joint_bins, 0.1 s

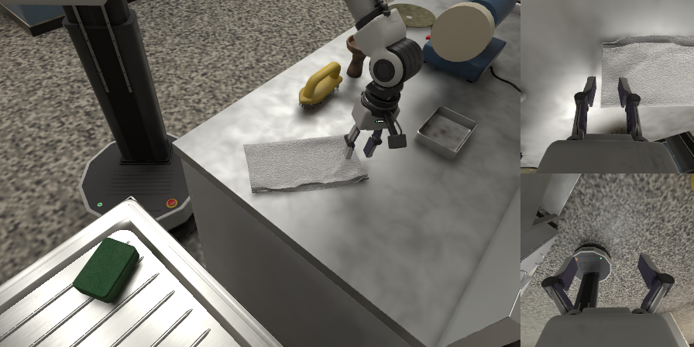R joints 117 0 68 0 -49 0, 679 -247 99, 0 0 -100, 0 -100 0, 96. L joints 112 54 52 -20 -55 -33, 499 721 34, 0 -3 -100, 11 -99 3, 37. Torso joints 749. Camera 992 463 566, -63 5 -78, 4 100 3

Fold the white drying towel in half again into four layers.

128 128 128 128 128 128 255 128 128 128 128 128 128 99 128
